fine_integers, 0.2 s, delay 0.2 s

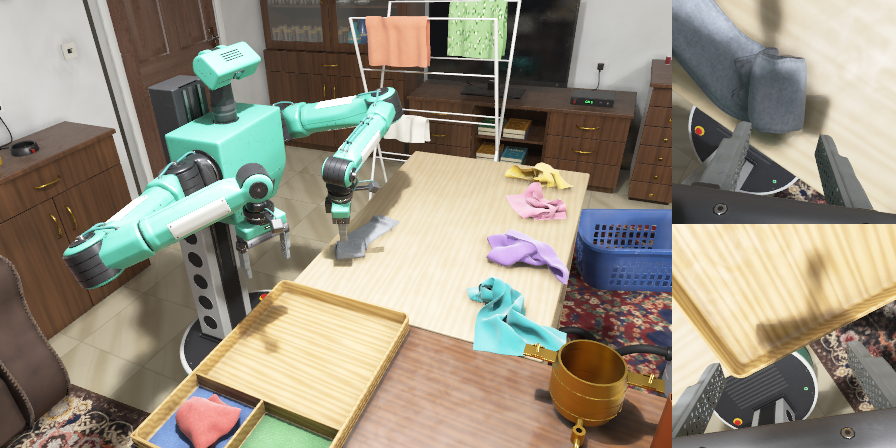R 433 -393 974, 0 0 -100, -35 -94 0, 100. L 467 -64 885, -8 19 -98, 37 -91 -21, 53. Base. Camera 1082 -1212 1668, -42 75 -51, 89 45 -7
43272,-39282,97438,-30885,5646,68,9991,46734,-6437,88503,-28787,-5612,667,5321,0,0,0

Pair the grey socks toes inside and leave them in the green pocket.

43261,-39280,97444,-30879,5642,69,9991,48006,-6944,85499,-26525,-6320,1370,5321,-1,8,4
